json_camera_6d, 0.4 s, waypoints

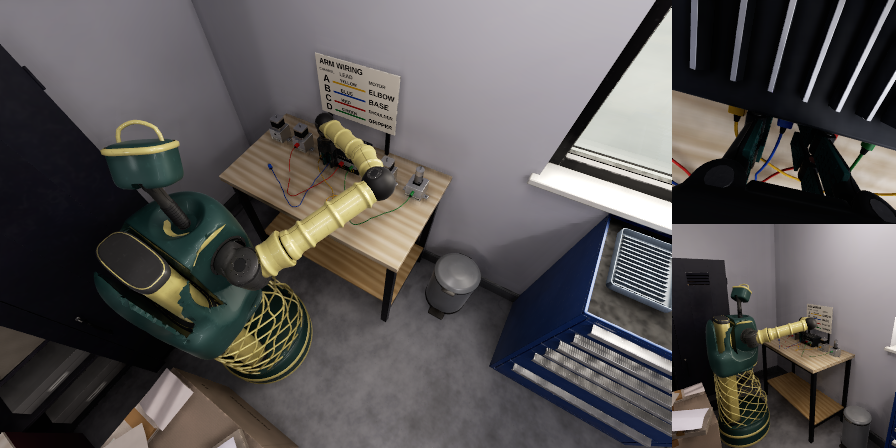R -30 -314 1587, 8 56 83, 83 42 -36, 32. Base. Camera 1201, -8 -55 -83
{"arm": {"position": [-0.030, -0.314, 1.587], "rotation": [0.549, -0.719, 0.427, 0.832, 0.418, -0.365], "gripper": 0.032}, "base": [0.000, 0.000, 0.000]}

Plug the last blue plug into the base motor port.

{"arm": {"position": [-0.032, -0.319, 1.574], "rotation": [0.549, -0.719, 0.427, 0.832, 0.419, -0.364], "gripper": 0.037}, "base": [0.000, 0.000, -0.001]}
